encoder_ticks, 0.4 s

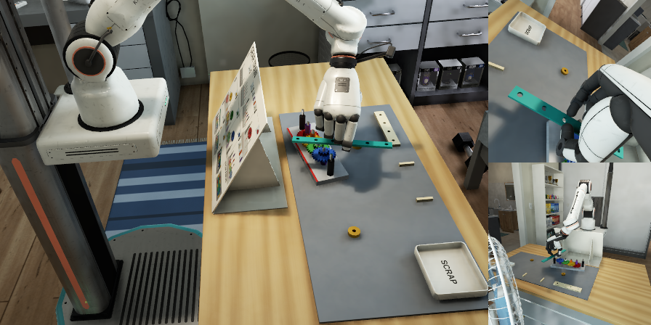R joints -5 45 86 -61 80 107, 663 -84 105, 1 -1 -100, -25 -97 0, 6, tips 24 45 155, 26 82 157, 9 63 93, -14 60 83, -30 58 75. Torso joints 586. Base. Camera 427 -1044 842, -2 78 -63, 100 -3 -7
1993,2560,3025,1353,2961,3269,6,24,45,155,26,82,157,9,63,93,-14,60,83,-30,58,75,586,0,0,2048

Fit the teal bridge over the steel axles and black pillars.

1983,2594,2955,1398,3113,3324,0,24,49,154,27,78,155,9,63,93,-15,60,83,-30,58,75,586,0,0,2048
